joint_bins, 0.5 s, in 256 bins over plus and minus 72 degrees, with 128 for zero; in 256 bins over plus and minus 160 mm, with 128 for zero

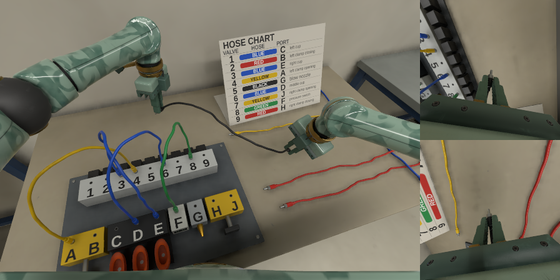R joints 58 57 -75 104 85 -73 -54, 469 -258 65, 23 19 -95, -81 -50 -30, 11. L joints 80 18 -77 57 114 -117 -26, 570 165 149, -9 3 -100, 97 -24 -9, 11. Torso joints 413. Base. Head 0 53. Camera 118 2 581, 60 0 -80, 0 -100 0

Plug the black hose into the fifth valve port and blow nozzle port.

128 128 128 128 128 128 128 0 128 128 128 128 128 128 128 0 128 132 156 128 128 128
